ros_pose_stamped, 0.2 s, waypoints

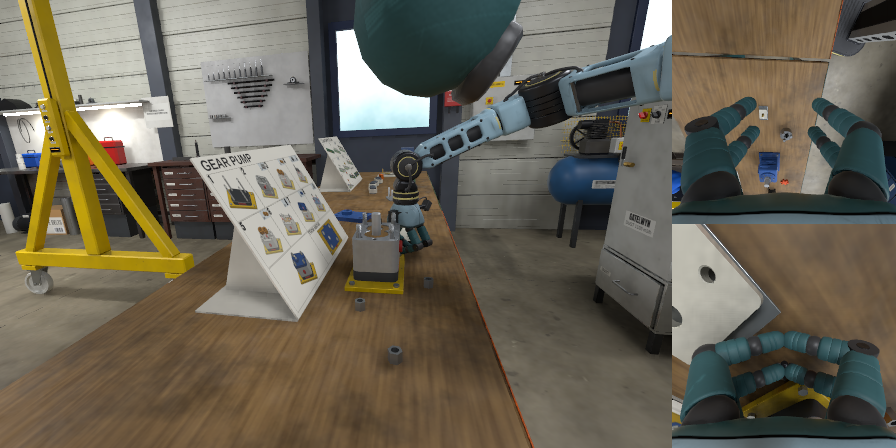R 533 -356 -7, 0 -2 -100, -90 43 -1, 0, tips 19 -6 108, 19 7 108, -19 8 107, -19 -7 107. L 379 377 310, 0 0 -100, -96 -27 0, 57, tips 18 37 131, 19 -36 131, -19 -37 131, -19 37 131. Base. Camera 341 387 294, 44 -86 -27, -90 -44 -5
right_pose: {position: {x: 0.5330, y: -0.3564, z: -0.0073}, orientation: {x: 0.535, y: -0.845, z: 0.006, w: 0.005}}
right_gripper: {position: 0.0000}
right_thumb: {thumb_x: 0.0186, thumb_y: -0.0064, thumb_z: 0.1080}
right_index: {index_x: 0.0186, index_y: 0.0066, index_z: 0.1078}
right_middle: {middle_x: -0.0186, middle_y: 0.0080, middle_z: 0.1068}
right_ring: {ring_x: -0.0186, ring_y: -0.0071, ring_z: 0.1071}
left_pose: {position: {x: 0.3791, y: 0.3765, z: 0.3100}, orientation: {x: -0.797, y: 0.603, z: 0.001, w: 0.000}}
left_gripper: {position: 0.0571}
left_thumb: {thumb_x: 0.0183, thumb_y: 0.0368, thumb_z: 0.1308}
left_index: {index_x: 0.0186, index_y: -0.0365, index_z: 0.1311}
left_middle: {middle_x: -0.0186, middle_y: -0.0367, middle_z: 0.1313}
left_ring: {ring_x: -0.0186, ring_y: 0.0365, ring_z: 0.1312}
base: {forward: 0.0000, left: 0.0000, turn_left: 0.000}

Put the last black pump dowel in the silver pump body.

right_pose: {position: {x: 0.5325, y: -0.3574, z: -0.0049}, orientation: {x: 0.535, y: -0.845, z: 0.007, w: 0.008}}
right_gripper: {position: 0.0001}
right_thumb: {thumb_x: 0.0186, thumb_y: -0.0058, thumb_z: 0.1077}
right_index: {index_x: 0.0186, index_y: 0.0045, index_z: 0.1065}
right_middle: {middle_x: -0.0186, middle_y: 0.0058, middle_z: 0.1064}
right_ring: {ring_x: -0.0186, ring_y: -0.0047, ring_z: 0.1060}
left_pose: {position: {x: 0.3797, y: 0.3761, z: 0.3101}, orientation: {x: -0.797, y: 0.603, z: 0.002, w: 0.000}}
left_gripper: {position: 0.0582}
left_thumb: {thumb_x: 0.0183, thumb_y: 0.0373, thumb_z: 0.1308}
left_index: {index_x: 0.0186, index_y: -0.0366, index_z: 0.1311}
left_ring: {ring_x: -0.0186, ring_y: 0.0367, ring_z: 0.1312}
base: {forward: -0.0001, left: 0.0001, turn_left: 0.000}
